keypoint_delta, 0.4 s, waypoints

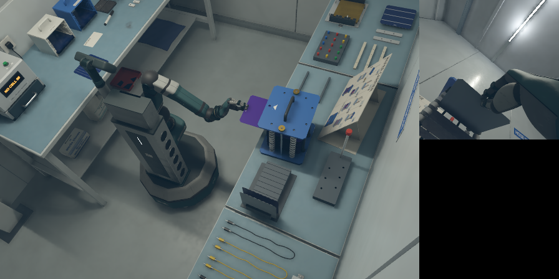R -46 1381 1005, 92 -5 -39, -4 -100 3, 0, tips 16 41 124, 24 51 126, 8 51 125. Base. Camera 1564, -14 85 52, 99 16 0

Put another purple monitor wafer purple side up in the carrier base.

R552500480496523498500523497t503521491i497490496m498491495 B500500500
